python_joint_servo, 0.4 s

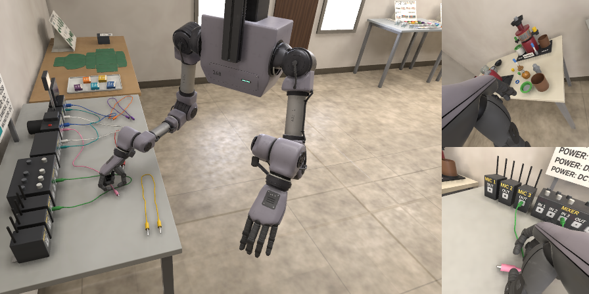R joints -11 7 103 -2 -54 48, 436 -313 24, 16 31 -94, 81 -59 -6, 14, tips 15 26 108, 23 67 110, 5 43 74, -11 40 66, -27 38 59. L joints 19 13 118 13 -99 6, 522 321 262, 0 0 -100, -100 0 0, 96, tips 15 12 123, 26 -106 124, 5 -106 125, -16 -106 122, -40 -102 103. Torso joints 587. Base. Camera 1047 467 897, -73 -37 -57, -49 87 6
right.servo_j([-0.200, 0.128, 1.804, -0.027, -0.948, 0.830])
right.gripper.move(0.014)
right.move_thumb(0.015, 0.026, 0.108)
right.move_index(0.023, 0.067, 0.110)
right.move_middle(0.005, 0.043, 0.074)
right.move_ring(-0.011, 0.040, 0.066)
right.move_little(-0.027, 0.038, 0.059)
left.servo_j([0.329, 0.228, 2.057, 0.219, -1.728, 0.107])
left.gripper.move(0.096)
left.move_thumb(0.015, 0.012, 0.123)
left.move_index(0.026, -0.106, 0.124)
left.move_middle(0.005, -0.106, 0.125)
left.move_ring(-0.016, -0.106, 0.122)
left.move_little(-0.040, -0.102, 0.103)
torso.move(0.587)
base.move(0.000, 0.000, 0.000)

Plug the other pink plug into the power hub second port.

right.servo_j([-0.199, 0.116, 1.783, -0.037, -0.928, 0.827])
left.move_index(0.026, -0.105, 0.124)
